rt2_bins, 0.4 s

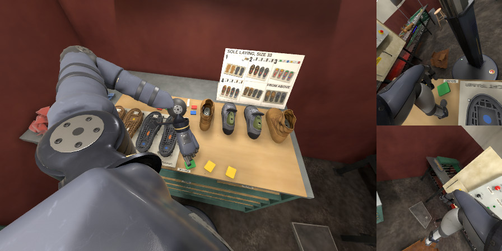R 423 -421 363, 0 0 -100, 91 -42 0, 96, tips 15 -12 123, 21 106 124, 4 106 125, -13 107 122, -28 104 102. L 273 243 72, 0 0 -100, 38 92 0, 37, tips 15 -12 113, 15 -82 115, 6 -44 75, -10 -40 66, -22 -39 60. Base. Head 45 53. Camera 103 52 642, 42 42 -80, 70 -71 0

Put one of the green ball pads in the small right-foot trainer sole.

0 128 128 128 128 128 128 0 128 128 128 128 128 128 128 128 128 128 128 128 128 128 128 134 108 102 129 129 112 179 129 128 127 129 131 124 128 129 128 127 128 128 129 128 128 128 128 128 128 128
